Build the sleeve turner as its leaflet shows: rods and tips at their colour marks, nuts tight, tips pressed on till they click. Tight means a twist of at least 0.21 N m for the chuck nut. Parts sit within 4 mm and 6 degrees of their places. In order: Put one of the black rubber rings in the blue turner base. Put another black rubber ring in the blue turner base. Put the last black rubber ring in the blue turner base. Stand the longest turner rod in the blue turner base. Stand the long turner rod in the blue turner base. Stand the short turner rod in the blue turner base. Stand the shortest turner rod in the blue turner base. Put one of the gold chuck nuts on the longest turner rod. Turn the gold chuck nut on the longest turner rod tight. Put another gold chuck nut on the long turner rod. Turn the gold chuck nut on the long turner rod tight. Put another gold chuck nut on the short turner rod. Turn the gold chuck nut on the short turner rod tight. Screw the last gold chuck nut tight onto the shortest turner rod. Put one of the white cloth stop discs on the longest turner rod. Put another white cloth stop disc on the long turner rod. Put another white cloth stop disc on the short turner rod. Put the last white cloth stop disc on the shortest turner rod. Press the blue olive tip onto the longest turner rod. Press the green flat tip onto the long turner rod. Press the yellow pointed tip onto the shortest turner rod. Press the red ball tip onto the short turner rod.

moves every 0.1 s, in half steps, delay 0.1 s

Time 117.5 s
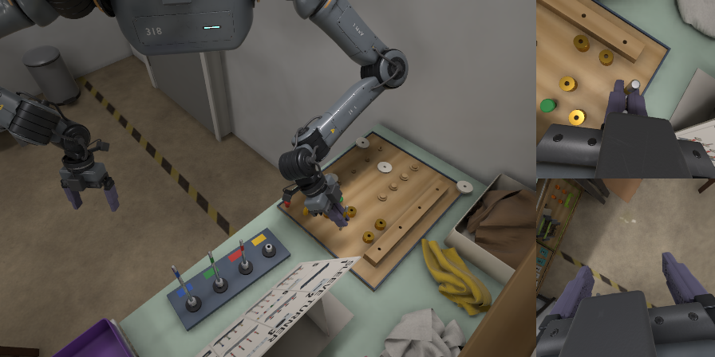C551 R382687384498597475400500509094e315592417 L545692371557577471455500411007e575628446

L385500479499532502500
L387498478499532502500
L392500477502532501500
L399504481502530501500
L414508486499524502500
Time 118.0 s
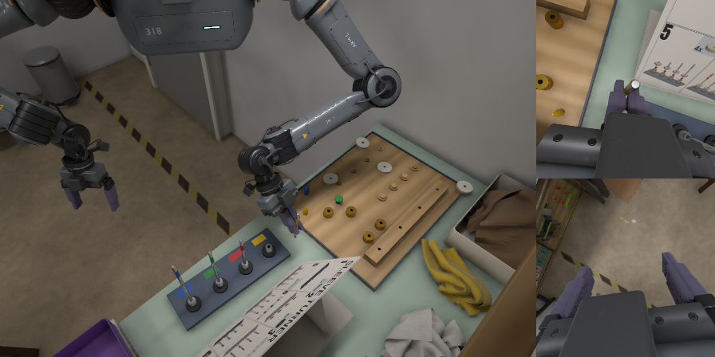C551 R382687384498597475400500509094e315592417 L514692365546577456430501428007e567631431

L434512491499518502500
L460516493500512500500
L480518496500506500500
L494512498
hold
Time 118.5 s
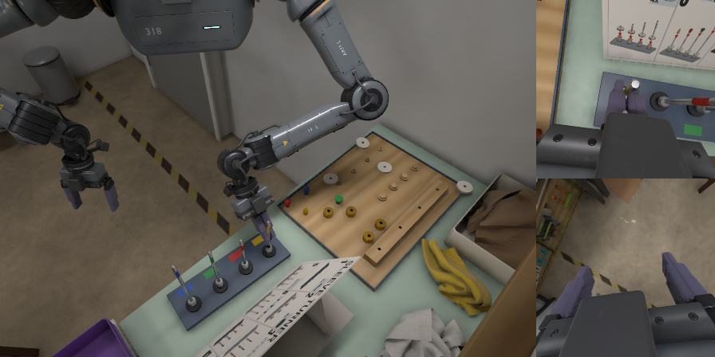C551 R382687384498597475400500509094e315592417 L498696363538578450420500440007e559633424

L499500502
hold
L500500500
L503504499
L503508497
L503508497
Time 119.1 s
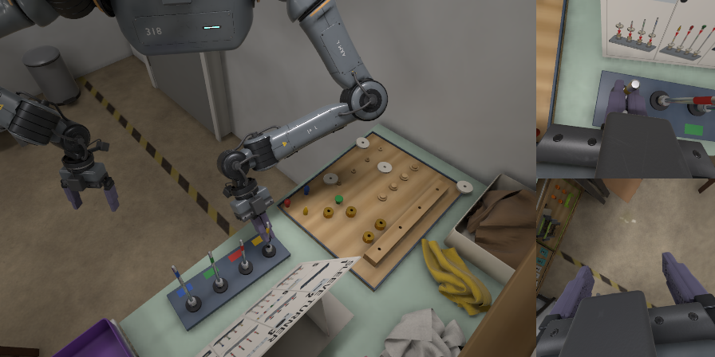C551 R382687384498597475400500509094e315592417 L498696363538578450420500440007e559634424

L501510498
L501510498
L500510500
L500510500
L501512498
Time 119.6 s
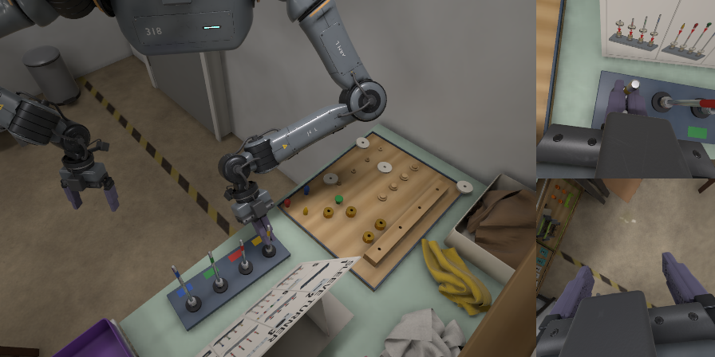C551 R382687384498597475400500509094e315592417 L499699362538578450420500440007e558634424

L501510498
L501510498
L501510498
L501512498
L501512498
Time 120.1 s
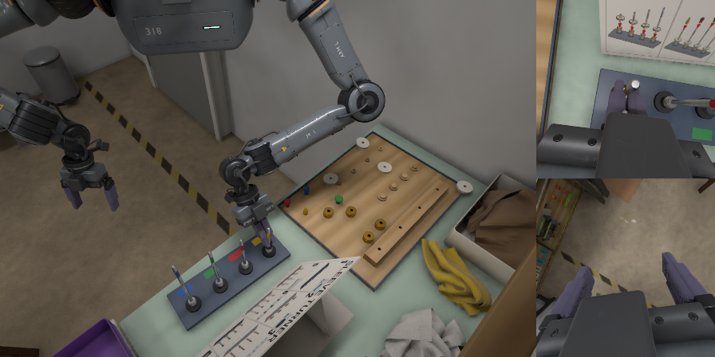C551 R382687384498597475400500509094e315592417 L498702362538578450420500440007e557635424

L501510498
L501506498
hold
hold
L501500498500500500515
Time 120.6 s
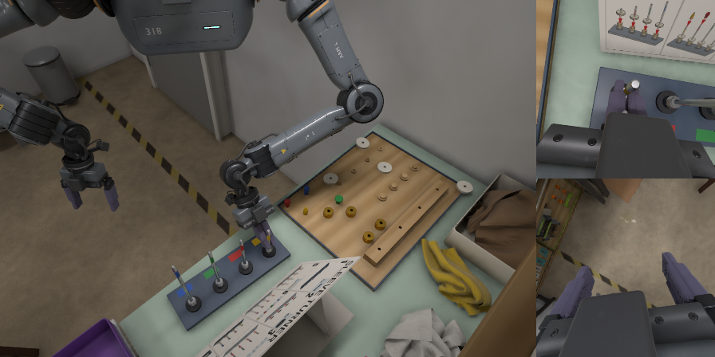C551 R382687384498597475400500509094e315592417 L498705362538578450420500440007e557635424

hold
hold
hold
hold
hold
hold
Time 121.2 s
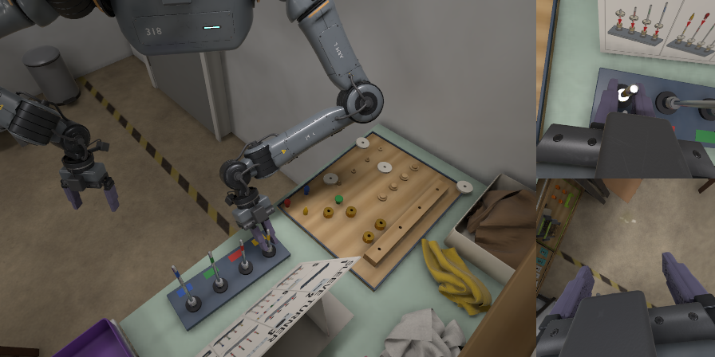C551 R382687384498597475400500509094e315592417 L499705362538578450420500440022e557635424

L496496505
L492488510
L484476522
L474462534500500500504
L479450539500498500500
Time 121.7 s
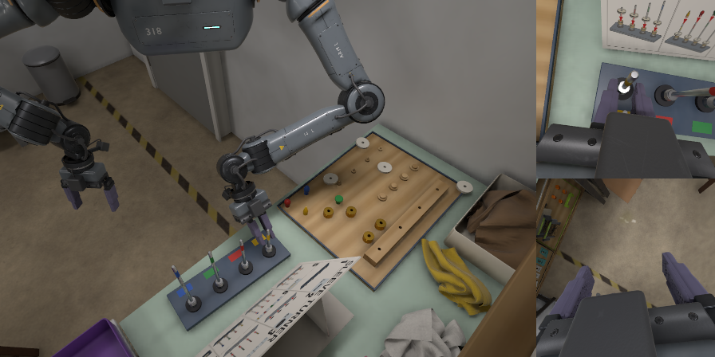C551 R382687384498597475400500509094e315592417 L497702365538578450420500440022e557634423

L491440539500494500500
L510442533500492500500
L525446521500492500500
L542448506501488498500
L559446492501484498503
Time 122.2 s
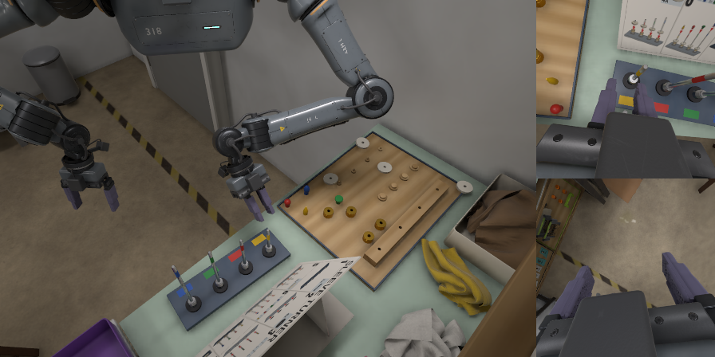C551 R382687384498597475400500509094e315592417 L496687374540578451423500436026e561630422

L570446479500484500500
L576444468500484500500
L580446463501482498500
L583448460501482498505
L586450457498482499500
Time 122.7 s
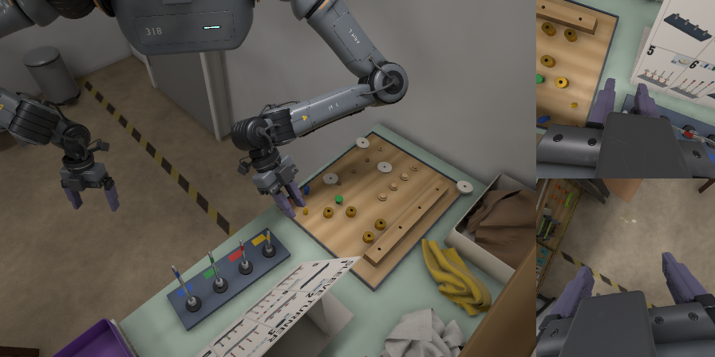C551 R382687384498597475400500509094e315592417 L518670366548578460435500424034e570627429

L585452454498482499500
L583452454501482498500
L580450457501482498504
L580448457498484499500
L581450457498484499503
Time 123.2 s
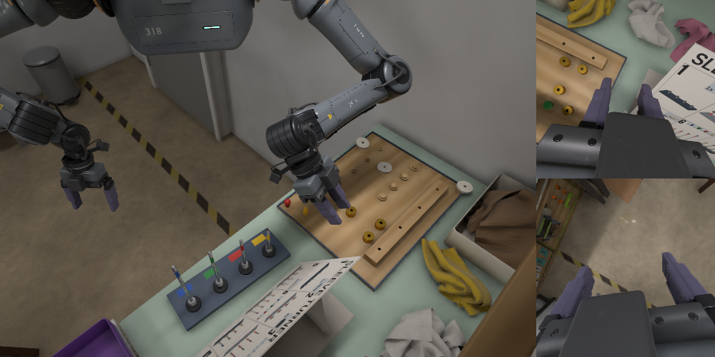C551 R382687384498597475400500509094e315592417 L539658355553578468448501415038e573625433

L581452457501482498500
L578454456501484498500
L568458461498486499500
L556466470498488499500
L540476480500492500500
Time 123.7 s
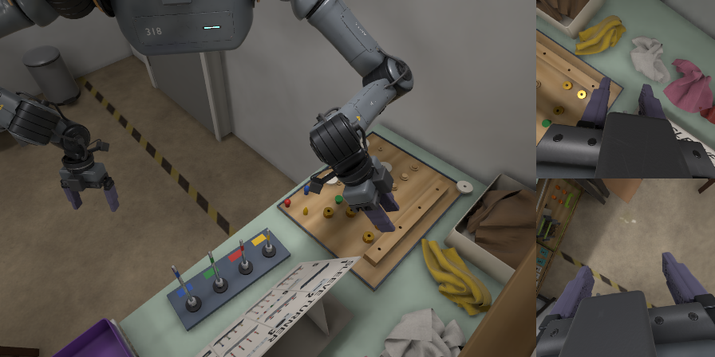C551 R382687384498597475400500509094e315592417 L561644343558578476462500407041e573623429

L526488485500494500505
L513496492
L503498497
hold
hold
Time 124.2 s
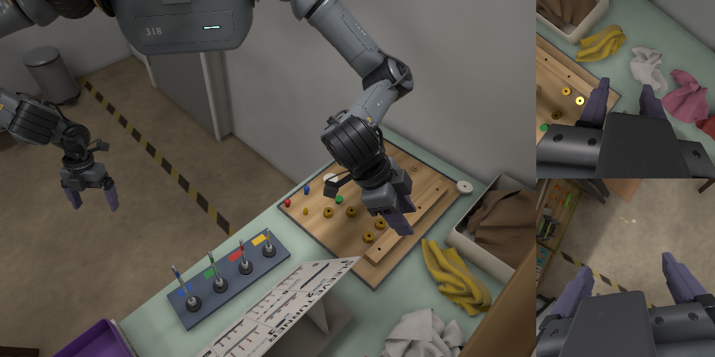C551 R382687384498597475400500509094e315592417 L566641340559578479466500406046e572623427

L500500500500500500497
hold
hold
B499499501
B496492504
B490480509
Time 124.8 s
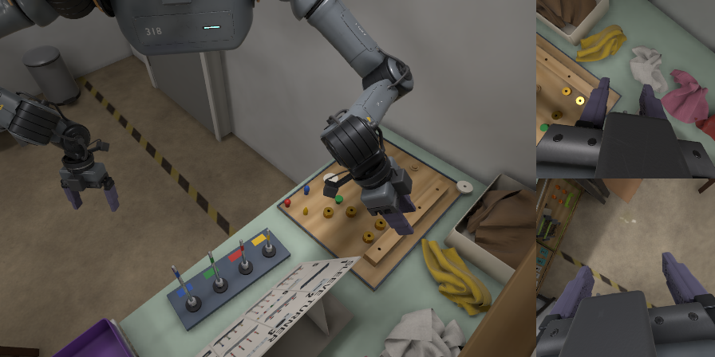C551 R382687384498597475400500509094e314592417 L566641340559578479466500406043e572623427

L495502503500500500500 B483467515
B478457520
B475450523
B473447525
B473447525
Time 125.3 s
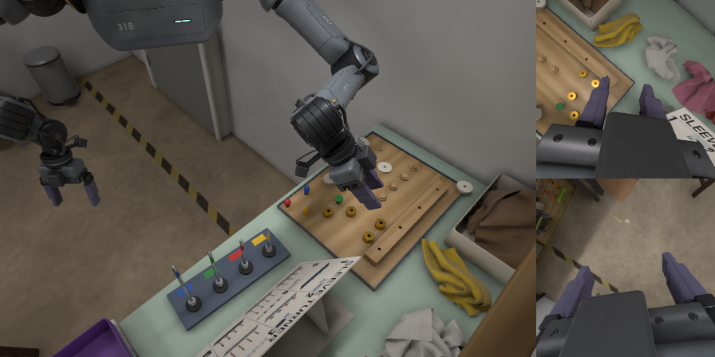C551 R367687388499597475400500503094e298593417 L554641355560578482471500404043e554623442

B476450523
B479457520
B483466516
B488477511
B495490506
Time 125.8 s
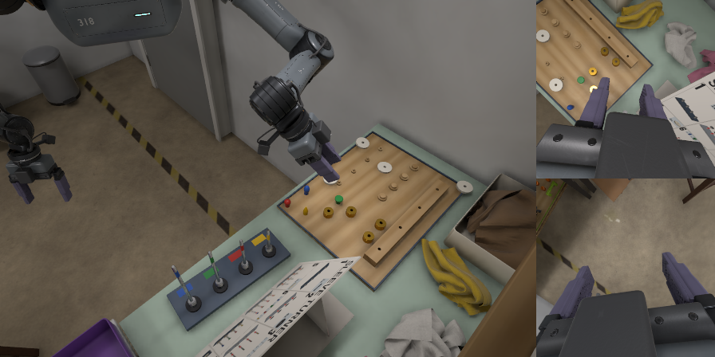C551 R346687392501597475400500494094e276592414 L535642375561578487480500402043e529623461

hold
hold
hold
hold
hold
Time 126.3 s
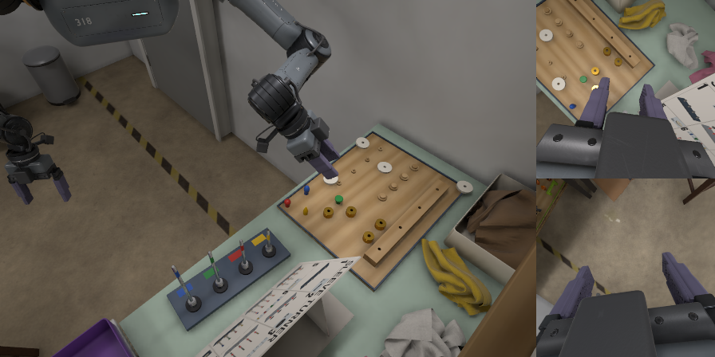C551 R346687391502597475400500494094e274592413 L535641376562578488481500402043e527623463

hold
hold
R500508500e500508500 L500508500e500508500
R500522500e500522500 L500522500e500522500
R500538500e500536500 L500538500e500536500
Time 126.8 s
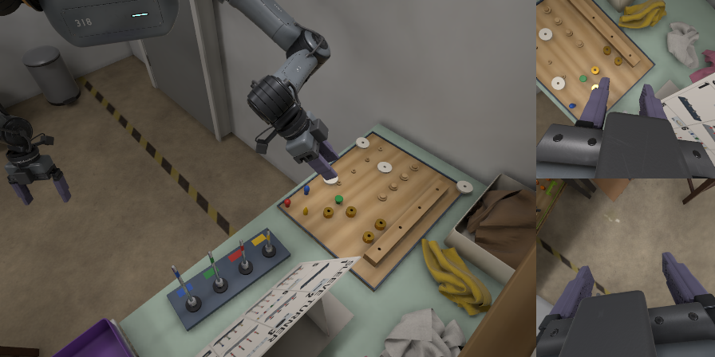C551 R345688391502597475400500494094e274593414 L535642376562578488480500402043e527623463

R499548502e500544500 L500548500e499544502
R499550502e499546502 L500550500e499546502
R500546500e499544502 L500546500e499544502
R501534498e500538500 L500536500e500538500
R501518498e498526499 L500518500e503528497
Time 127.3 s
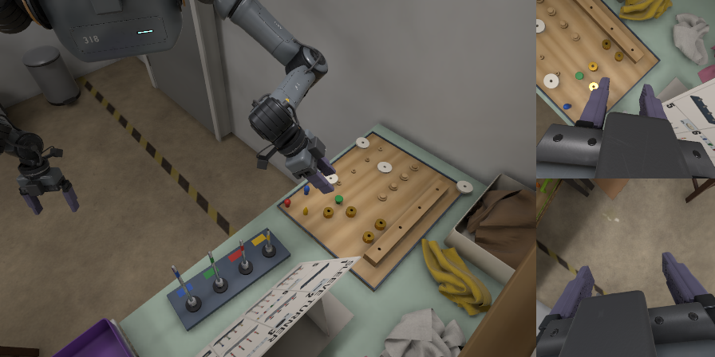C551 R345701391502597475400500494094e274605414 L535656376562578488480500402043e527635463

hold
R500500500
hold
hold
L500504500
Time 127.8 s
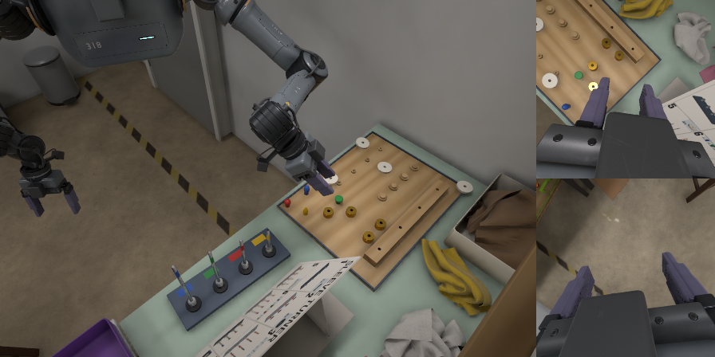C551 R346703391502597475400500494094e274608414 L535657376562578488481500402043e527638463

L500508500
L499516502
L499534502501502498500
L501552503499504497500
L501570503499506497500
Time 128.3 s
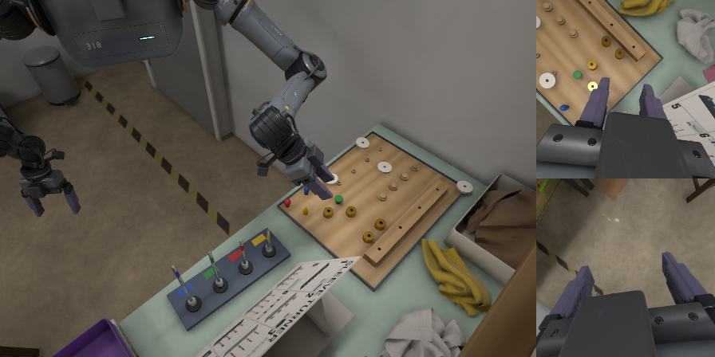C551 R346703391502597475400500494094e274608414 L535662376562577487479500402043e526639464

L501580503499506496500
L499588504499506496500
L497590503499506497500
L497588503499506497500
L499584502499506496500
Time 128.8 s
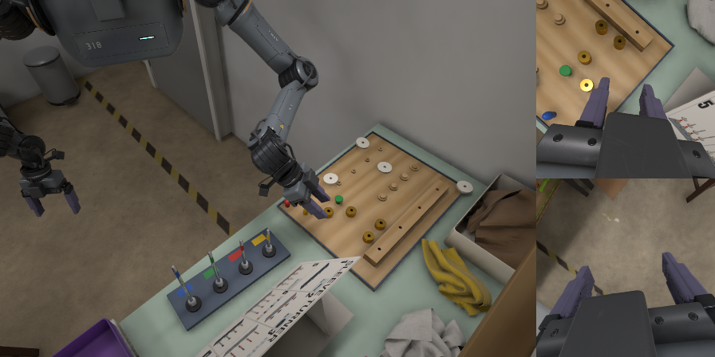C551 R345703391502597475400500494094e274608414 L535685377564575483474500403043e522647470

L500572500499506496500
L500556500499504497500
L498538499
L498524499498502499500
L498512499
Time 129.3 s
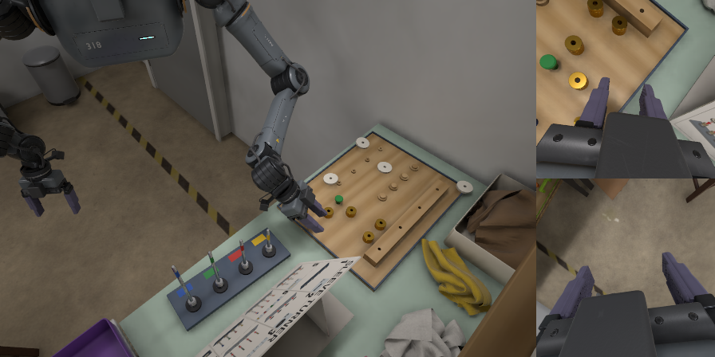C551 R345703391502597475400500494094e274608414 L535701377565574481471500404043e516653472

hold
L500500500
hold
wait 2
L500500506500502500500
L500500513502506501500
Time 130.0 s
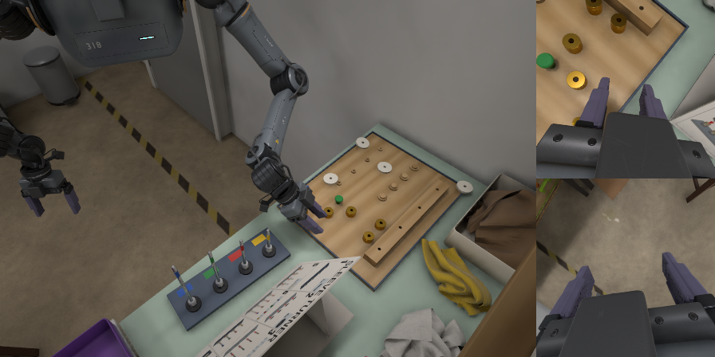C551 R345703391502597475400500494094e274608414 L534702377565573480470500405043e516654473

L503500522502512501500
L504500533501518503500
L504500546503524505500
L503498556503528505500
L502498558501528504500
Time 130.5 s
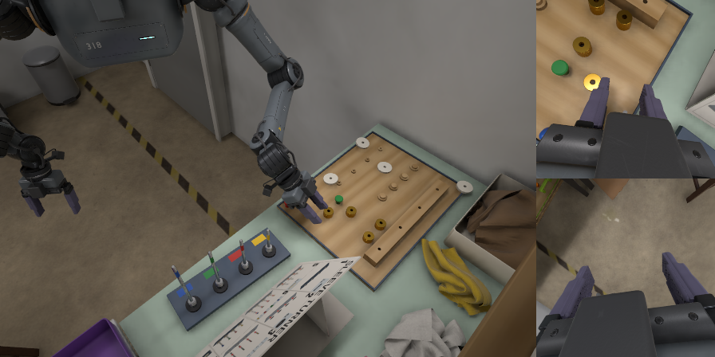C551 R346703391502597475400500494094e274608414 L535702384560575472457501410043e513657487

L505498556501528503500
L505498548501524503500
L504498539501520503500
L501500528502514501500
L501500517500508500500
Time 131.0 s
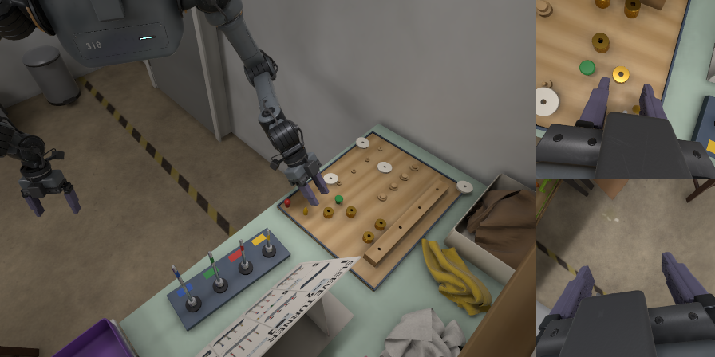C551 R345703391502597475400500494094e274608414 L536702398549578460437500423043e493666509

L504498508
hold
hold
hold
hold
L503508497
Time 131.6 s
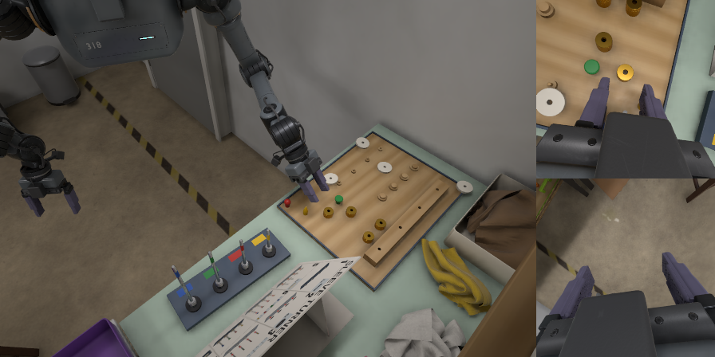C551 R346703391502597475400500494094e274608414 L536702401547578459434500425043e488667511

L509516492
L517530487
L525540483
L526544479
L525542477
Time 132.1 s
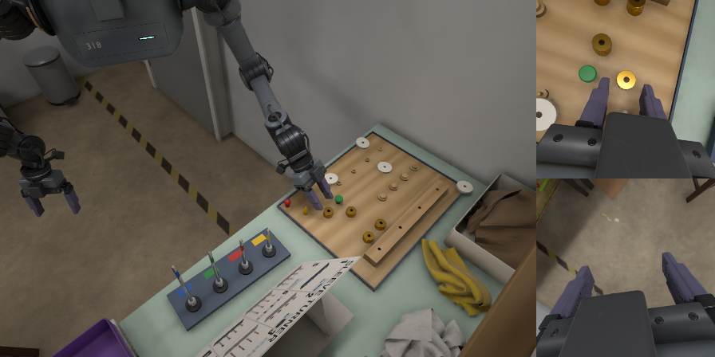C551 R345703391502597475400500494094e274608414 L540708398547578459434500425043e488668508

L518532483
L512518489
L506508496
hold
L500500500
